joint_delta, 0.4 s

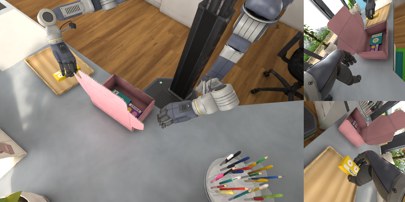R joints 50 64 -62 48 91 -83 -105, 581 -345 822, 26 -1 -97, 3 100 0, 39, tips 16 20 124, 21 74 125, 4 74 125, -12 73 122, -27 71 109. L joints 4 26 15 107 35 -107 -46, 477 186 901, 10 -10 -99, -69 71 -14, 45, tips 15 -17 125, 21 -77 126, 4 -77 125, -12 -77 121, -28 -79 109. Torso joints 531. Base. Camera 807 282 1554, -45 -26 -86, -65 75 11

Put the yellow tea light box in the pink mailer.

R595459484718431562758485t501530491i500482496m500491498r501495499l500500500 L500501500500500500500501t500500500i500499500m500500500r500500500l500500500 B500500500
